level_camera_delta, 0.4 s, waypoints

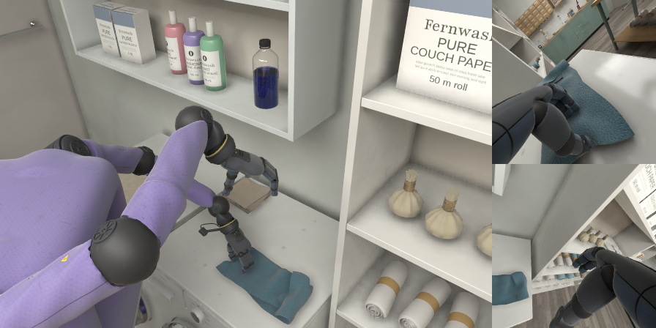R -20 552 701, 0 100 0, 100 0 4, 83, tips 17 -11 104, 26 92 107, 7 92 107. L -75 1041 932, 2 100 -4, -69 4 72, 43, tips 17 -10 105, 26 -68 106, 7 -68 106. Camera 1062, -3 57 82, 100 5 0

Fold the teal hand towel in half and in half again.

R500500500 L503503496500500500487t500494500i500508500m500508500
